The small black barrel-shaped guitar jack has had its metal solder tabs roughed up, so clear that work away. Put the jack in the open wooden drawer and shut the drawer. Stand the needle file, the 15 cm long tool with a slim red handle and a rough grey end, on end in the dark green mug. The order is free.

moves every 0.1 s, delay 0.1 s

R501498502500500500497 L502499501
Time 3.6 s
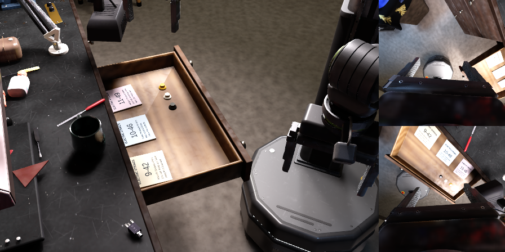C544 R480623463500600500409500541110e482543532 L558630353500600500409500541110e609597400

R499500500499500500500
R496503497498499501490
R491508494496498502500
R485514490494498502481
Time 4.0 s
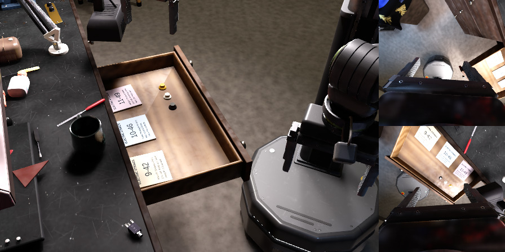C544 R478625461499600497408500540100e482550533 L558630353500600500409500541110e609598400

R481518487493497503500
R478520484492497503491
R477521483491497504500
R477521483491496504491
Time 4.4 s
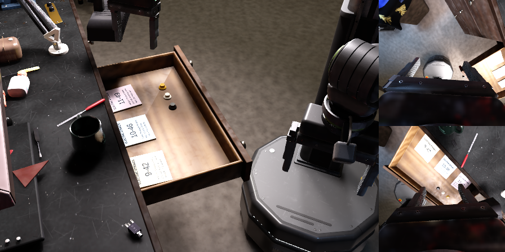C544 R468634454496599485406501535082e485569534 L558630353500600500409500541110e609598400

R477520483491496504500
R476519482491496504490
R476518481490496504500
R475518480490497504494
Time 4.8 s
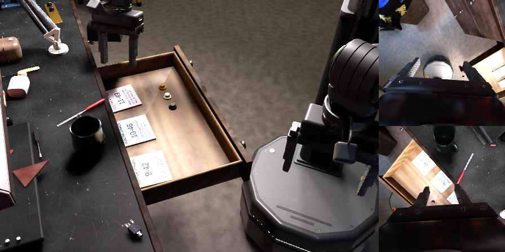C544 R457643446493595471404501529063e489583529 L558630353500600500409500541110e609598400

R477517483492497504500
R481515486493497503500
R487511490494498502500
R492507494496499502500
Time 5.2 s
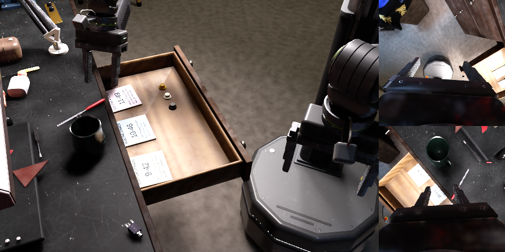C544 R448651439491592461403501525057e491592524 L558630353500600500409500541110e609598400

R495503497
R499500499499500501503
hold
hold
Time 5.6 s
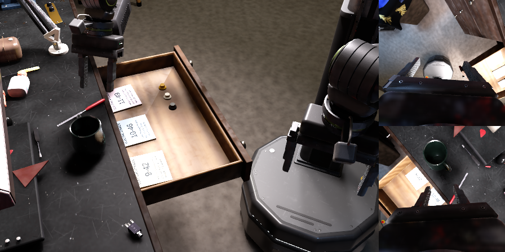C544 R447652438490591459403500524057e491593523 L558630353500600500409500541110e609598400

hold
R501498501500500500503
R501498500500500500495
hold
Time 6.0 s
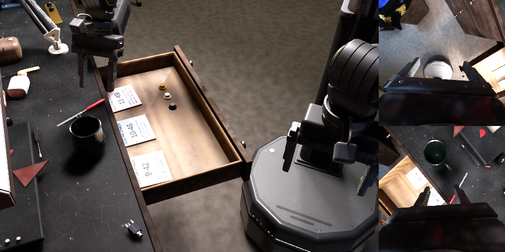C544 R447652438490591459403500524060e491593523 L558630353500600500409500541110e609598400

hold
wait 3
R502498501
R503497502
hold
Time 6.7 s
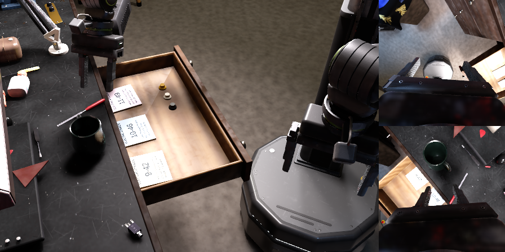C544 R447652438490591459403500524055e491593523 L558630353500600500409500541110e609598400

hold
R501499500
R501501502499502501500
R501502504498504501497
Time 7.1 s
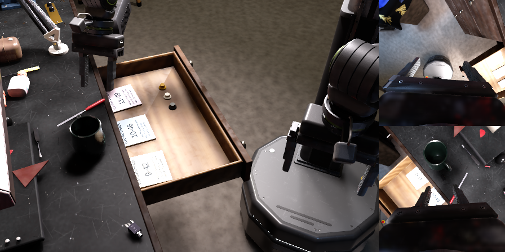C544 R447652438489590459403500525055e492593524 L558630353500600500409500541110e609598400

R500505507497506502507
R499508509495509503504 L501499501
R498509510494511504500
R497509511494512504490
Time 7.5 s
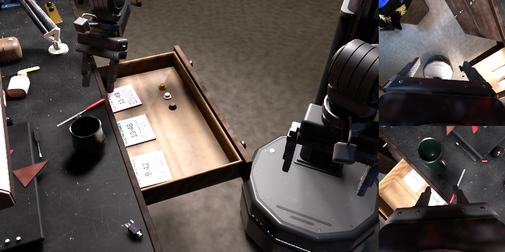C544 R446655442480587455407498538052e494594529 L558630353500600500409500541110e609597400

R497509511493512504495
R497510512493513504492
R498511513494513504500
R498510513494513505496
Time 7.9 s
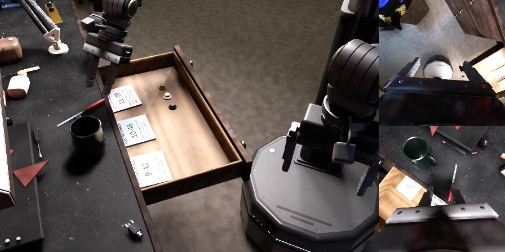C544 R444660447466581452417498555047e500596534 L558630353500600500409500541110e609597400

R497510513493512505500
R497510513493512504500
R498508511495511503500
R498505509496509503500
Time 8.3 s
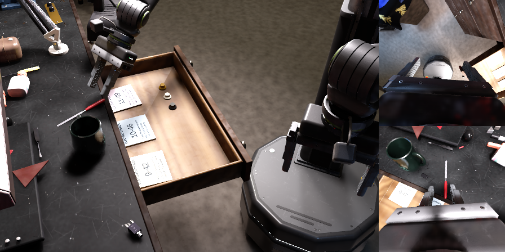C544 R442665452453574452428499569041e505600538 L558630353500600500409500541110e609597400

R499504506497506503500
R500502504498504502503
hold
hold
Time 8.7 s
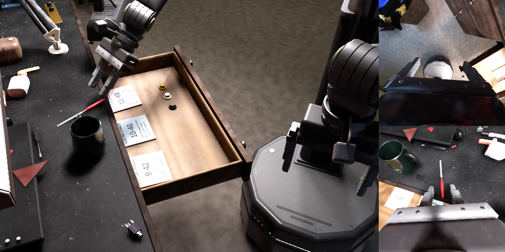C544 R442666454448571453433500574044e508602538 L558630353500600500409500541110e609597400

R501499501500500500494
hold
hold
hold
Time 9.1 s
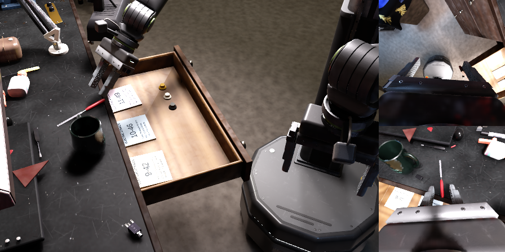C544 R442667454448571453433500574038e508602538 L558630353500600500409500541110e609597400

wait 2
R501502499
R500505498500500500497
R497509497500500500507
R495512496
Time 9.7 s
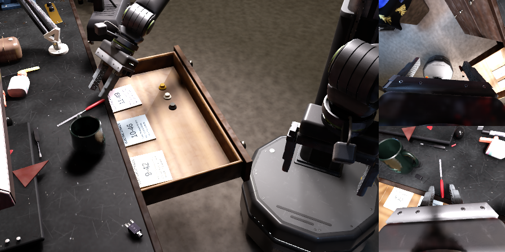C544 R441669453448571453433500574038e508604536 L558630353500600500409500541110e609597400

R496513495
R496512496
R498508496
R500504498
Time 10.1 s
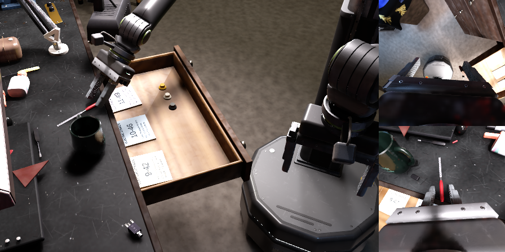C544 R439675451448571453433500574035e509609531 L558630353500600500409500541110e609597400

R501501499
R501499500500500500503
hold
R501499501500500500493
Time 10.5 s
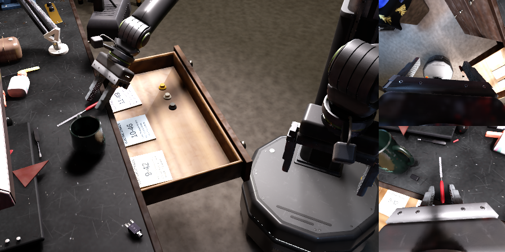C544 R438675450448571453433500574038e509609530 L558630353500600500409500541110e609597400

hold
hold
hold
R502498501500500501493
hold
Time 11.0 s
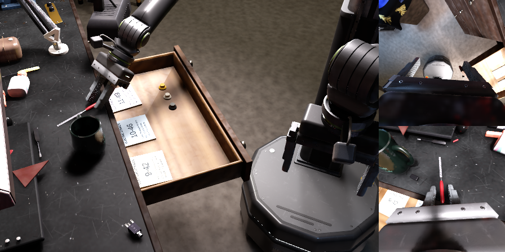C544 R438675450448571453433500574026e510609530 L558630353500600500409500541110e609597400

R501499500500500500493
R501499500
R501499500500500500493
hold
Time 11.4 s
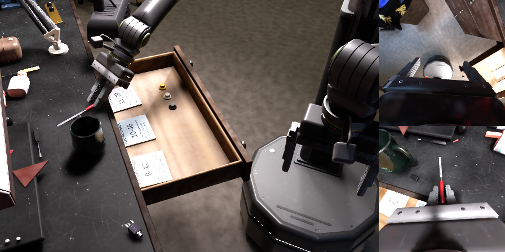C544 R438676450448571453433500574012e510609530 L558630353500600500409500541110e609597400

R502498501500500500496
R502498501
R501498501500500500497
hold
R501499500500500500497
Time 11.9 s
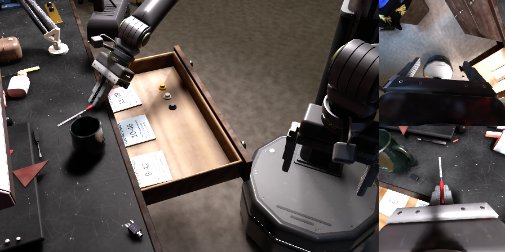C544 R438675451448571453433500574009e509609530 L558630353500600500409500541110e609597400

hold
hold
R502493500
R502487500499501500500
R502479500499502499500
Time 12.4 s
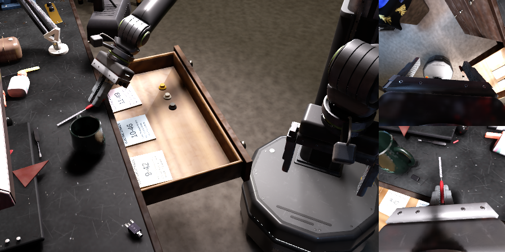C544 R439673450448571453433501574009e509608532 L558630353500600500409500541110e609597400

R502471498499503498500
R502466494498505495500
R503465492497508492500
R505469491497510490500
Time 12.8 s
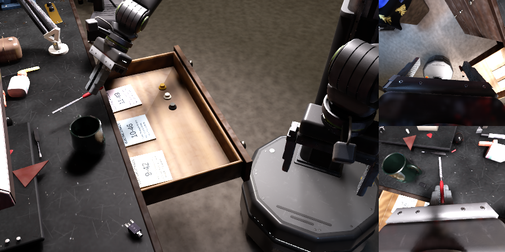C544 R439660448450574455440508579009e503599534 L558630353500600500409500541110e609597400

R505475490496511488500
R505480489496512488500
R505482489496512488500
R504484490496512488500
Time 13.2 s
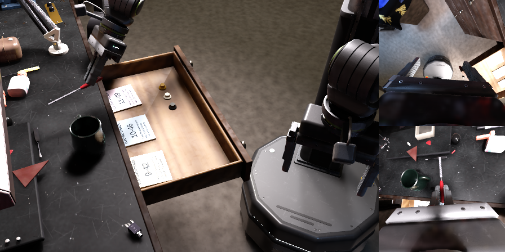C544 R441651443456580459458522588009e496594532 L558630353500600500409500541110e609597400

R504485490496512489500
R504486490496512489500
R504487490496511488500
R504487490496511488500
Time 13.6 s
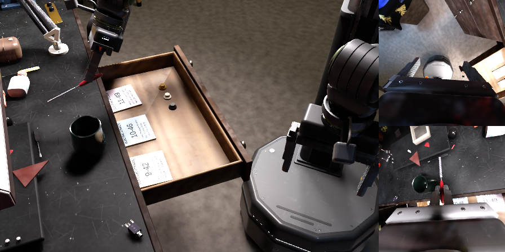C544 R442645439464585461479533592009e492592527 L558630353500600500409500541110e609597400

R504487490496512488500
R504487490496512488500
R503487491496512489500
R502487491496512489500
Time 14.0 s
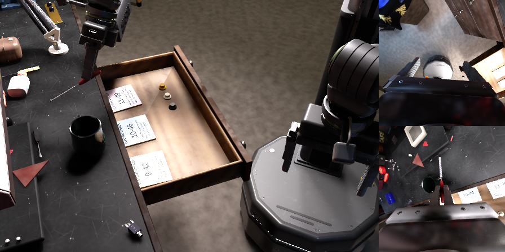C544 R443640434473588462503540591009e489589522 L558630353500600500409500541110e609597400

R502487491496512488500
R502487490495512488500
R502487490495512489500
R502487491496511489500
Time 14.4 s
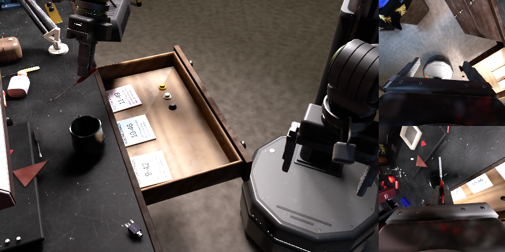C544 R444635429482590460528543586009e486587518 L558630353500600500409500541110e609597400

R502487492496511488500
R502488491496512488500
R502489491496512488500
R502490490496512488500
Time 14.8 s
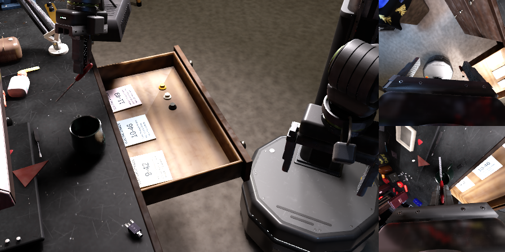C544 R444630425491590457550541576009e484586513 L558630353500600500409500541110e609597400

R502491491496512489500
R502493491496512489500
R502494492496512489500
R502495493496512488500
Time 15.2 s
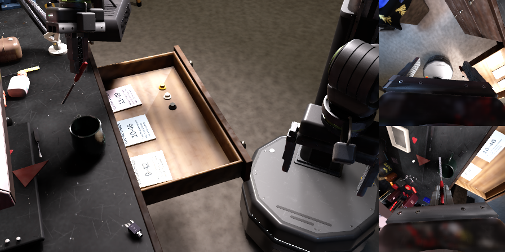C544 R444627421499588453570534563009e483586509 L558630353500600500409500541110e609597400

R503495492495512488500
R503496492495512489500
R503497493496511489500
R502497494496511488500
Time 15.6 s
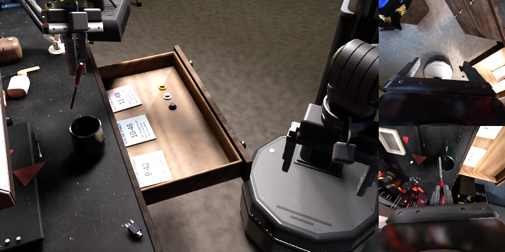C544 R445626417506585447585523546009e483586507 L558630353500600500409500541110e609598400

R503497493496512488500
R503497493496512489500
R503497494496512489500
R502497495496510490500
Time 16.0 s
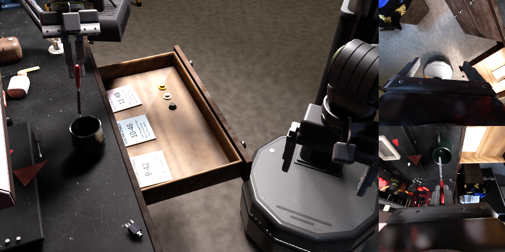C544 R445625414510580441595509529009e483587506 L558630353500600500409500541110e609598400

R502498496497508492500
R503498497498506494500
R502498499499504497500
R502499500499502499500
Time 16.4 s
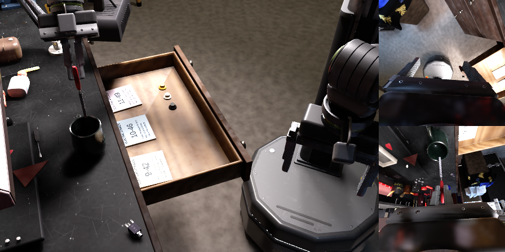C544 R445625412512577437598500519009e483588506 L558630353500600500409500541110e609598400

R502499501
R502499501500500500500
hold
hold
R501501500
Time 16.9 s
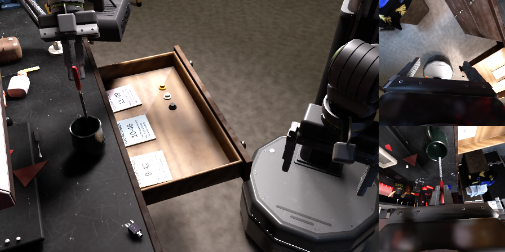C544 R445625412512577437598500519009e483588506 L558630353500600500409500541110e609597400

R501504498501500500500
R501507496502500500500
R501511495502500501500
R501514494502500501500
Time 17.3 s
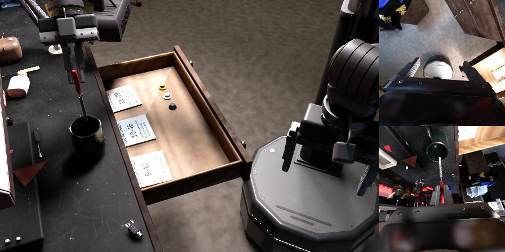C544 R445628411512578438598499519009e484590502 L558630353500600500409500541110e609597400

R501516494503500501500
R501517493503500501500
R501516493503500501500
R502517495503500501500
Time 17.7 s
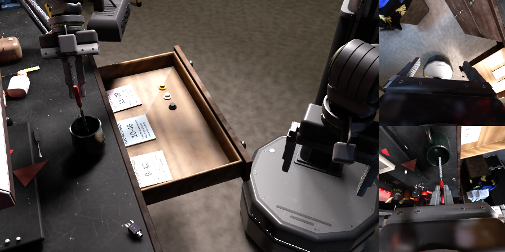C544 R445636408511580442598500519009e486595496 L558630353500600500409500541110e609598400

R502517495504500501500
R502517496504500501500
R502516496504500501500
R503515496503501501500
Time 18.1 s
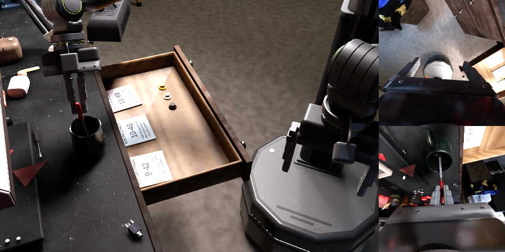C544 R445644405511584446598500519009e489598489 L558630353500600500409500541110e609598400

R503512497503500501500
R502507498502500501500 L502499501
R502503499
hold
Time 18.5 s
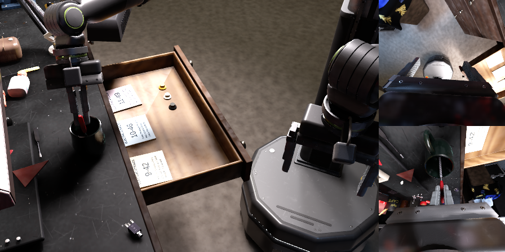C544 R446649404510586449598500519009e490600486 L558630353500600500409500541110e609598400

hold
R502500500
hold
hold
